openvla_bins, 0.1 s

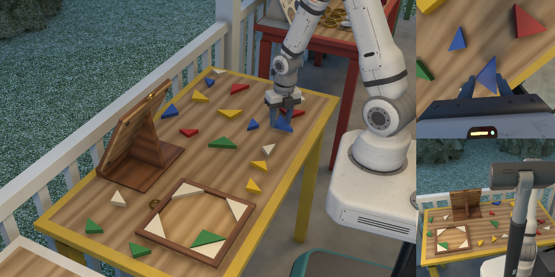R 244 -58 1572, 1 80 60, 94 -20 26, 48. Base. Camera 960, -1 -80 -60

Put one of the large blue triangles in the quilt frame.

119 133 117 128 118 120 101 128 128 128
